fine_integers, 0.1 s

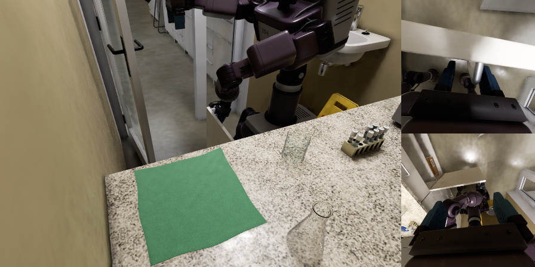R 647 -37 1211, 0 0 -100, 0 -100 0, 94. L 406 -118 608, 41 -1 -91, -1 -100 0, 50. Camera 921 974 1468, -27 -73 -63, -93 36 -2
64695,-3709,121099,31407,-1,43,9400,40594,-11828,60792,30690,-157,6524,5000

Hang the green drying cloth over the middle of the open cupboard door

64706,-3719,121143,31407,-3,54,9400,40542,-11827,62459,30689,-155,6534,5000
